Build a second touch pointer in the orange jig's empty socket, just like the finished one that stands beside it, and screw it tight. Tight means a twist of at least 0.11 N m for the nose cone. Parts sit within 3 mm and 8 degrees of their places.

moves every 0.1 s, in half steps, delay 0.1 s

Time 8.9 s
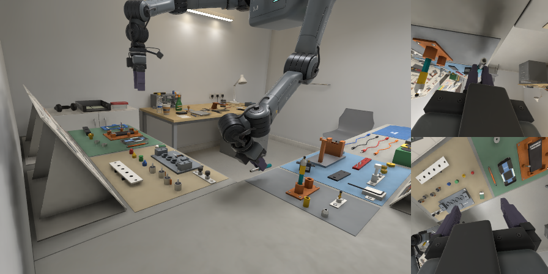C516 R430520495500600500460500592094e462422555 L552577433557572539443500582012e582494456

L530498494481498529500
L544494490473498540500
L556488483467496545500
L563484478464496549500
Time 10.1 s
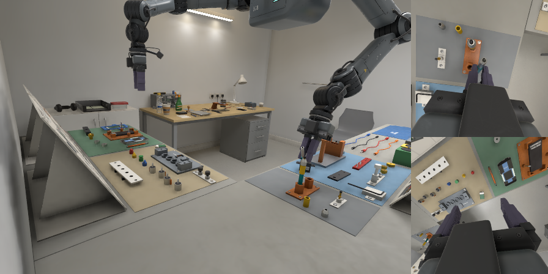C516 R431521496500600500460500592094e462422555 L585565422462588471438499578012e665455469

L528504484466498539500
L516522492476498528500
L505524496486498516500
L501514497
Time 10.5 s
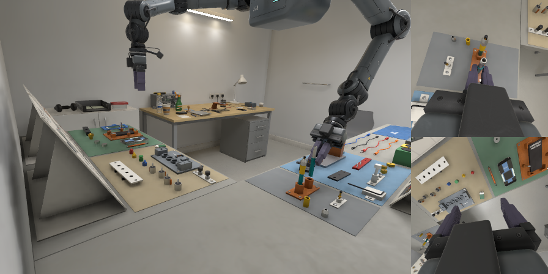C516 R430521496500600500460500592094e462422555 L589567420445571456437500578012e663455475

L502508499
hold
hold
hold
L498498501
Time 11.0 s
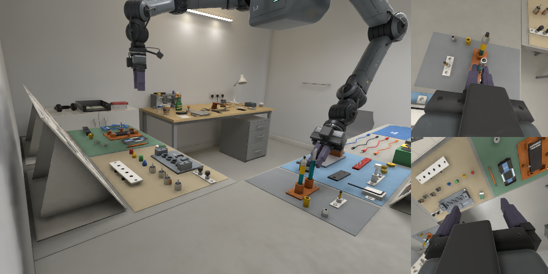C516 R430521496500600500460500592094e462422555 L589568420445571455437500577012e663456475

L496498502
hold
L498504501
L500506500
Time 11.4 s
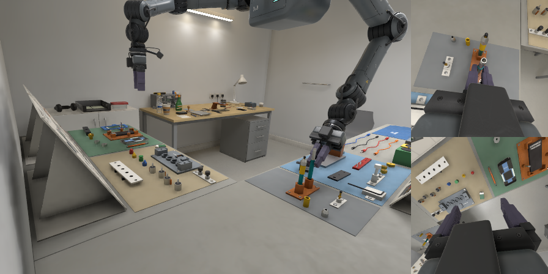C516 R430521496500600500460500592094e462422555 L588568420445571455437500577012e662456475

L500508500
L500512500
L500516500
L498522501
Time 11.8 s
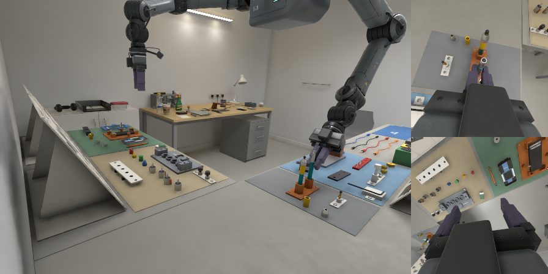C516 R430521496500600500460500592094e462422555 L588571420445571455437500577012e661458475

L498528501
L500524500
L500518500
hold
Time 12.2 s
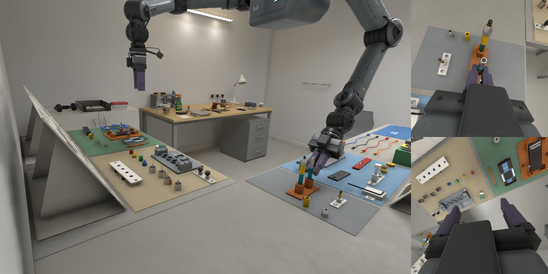C516 R430521496500600500460500592094e462422555 L588576420445571455437500577012e659461474

hold
hold
L500502500500500500524
hold
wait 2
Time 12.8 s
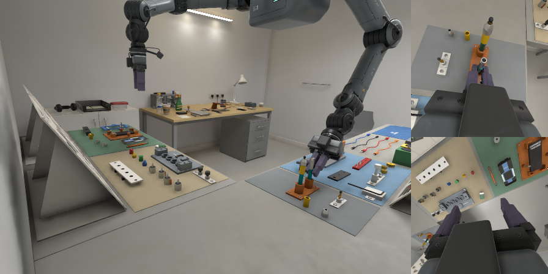C516 R430521496500600500460500592094e462422555 L588576420445570455437500577018e659461474

hold
hold
hold
hold
L500484500
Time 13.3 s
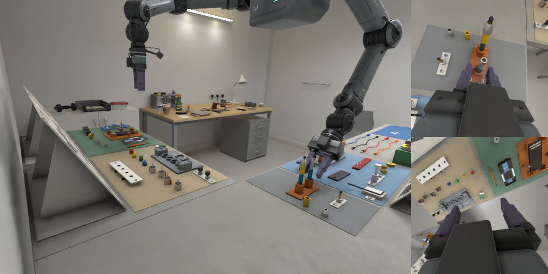C516 R430521496500600500460500592094e462422555 L588576420445570455437500577036e659462474

L501466502501500497500
L504438500503494496500
L502414495506484495500
L497408484515466486500e509456556
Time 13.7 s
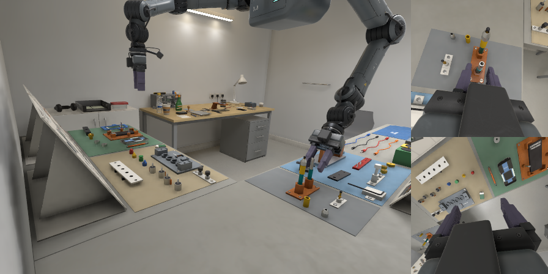C516 R430521495500600500460500592094e462422555 L589566420448572455434500575036e664453478

L490414467523448480500e483488566
L482440449530438479500e459538543
L474472435535432481500
L465496428540430487500
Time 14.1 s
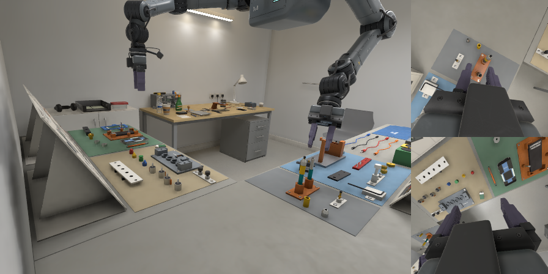C516 R430521496500600500460500592094e462422555 L586551412478587455410500544036e656459486

L459512426540430491500
L465534433539432494500e345626474
L467554447540434500500e323608471
L473576464538440504500e340576465
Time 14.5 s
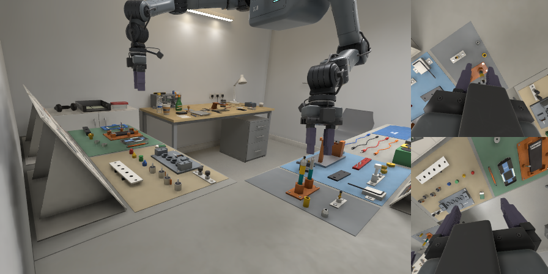C516 R430521496500600500460500592094e462422555 L579555397501598479400499493036e625485480

L479592479532448506500e376546461
L486588494521464505500
L495568498510482502500
L502542499503494501500
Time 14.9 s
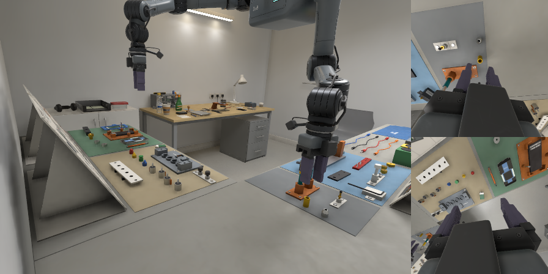C516 R430520496500600500460500592094e462422555 L575573393500600499408500460036e607492472

L500520500
hold
L500502500
hold
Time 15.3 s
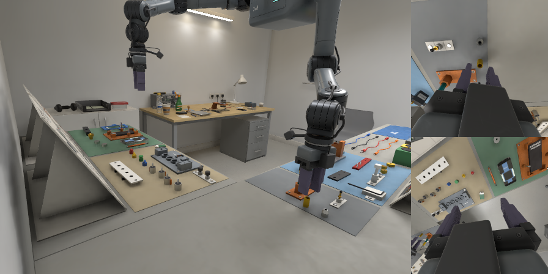C516 R430521496500600500460500592094e462422555 L575578393500600500409500459036e607492471

hold
L499506498
L497514499
L497524499
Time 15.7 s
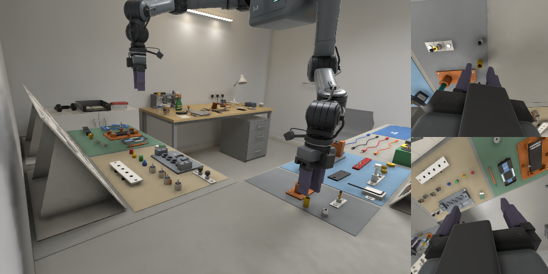C516 R430521496500600500460500592094e462422555 L575579393500600500409500459036e608492471

L498532501
L500528500
L500518500
L500508500
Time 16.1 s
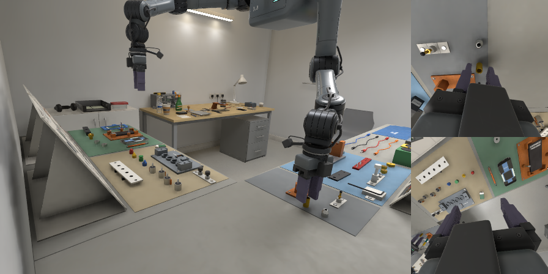C516 R430521496500600500460500592094e462422555 L574584393500600500409500459036e608492468

hold
hold
L500500500500500500464
hold
hold
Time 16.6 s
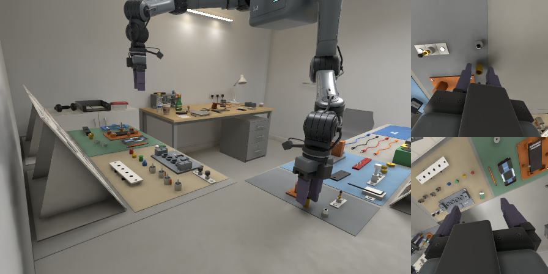C516 R430521496500600500460500592094e462422555 L574585393500600500409500459036e608492468

hold
hold
hold
hold
